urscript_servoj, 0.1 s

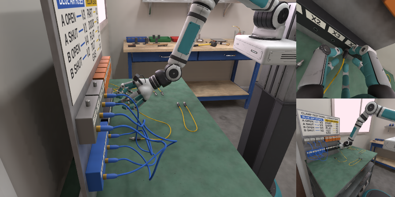R joints -25 61 95 27 -38 96, 756 251 135, 86 10 -50, -5 -96 -27, 40, tips 0 -28 146, 26 -9 147, 16 22 146, -16 23 146, -27 -9 147. Torso joints 850. Base. Camera 638 1001 520, 1 -90 -45, -100 -1 1
servoj([-0.4405, 1.0581, 1.6631, 0.4722, -0.6627, 1.6699])
rq_move(191)
set_thumb([0.000, -0.028, 0.146])
set_index([0.026, -0.009, 0.147])
set_middle([0.016, 0.022, 0.146])
set_ring([-0.016, 0.023, 0.146])
set_little([-0.027, -0.009, 0.147])
set_torso([0.850])
set_base([0.000, 0.000, 0.0000])

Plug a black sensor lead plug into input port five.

servoj([-0.4771, 0.9657, 1.8130, 0.5283, -0.7198, 1.6792])
rq_move(175)
set_thumb([0.000, -0.033, 0.146])
set_index([0.031, -0.010, 0.147])
set_middle([0.019, 0.027, 0.146])
set_ring([-0.019, 0.027, 0.146])
set_little([-0.031, -0.011, 0.147])
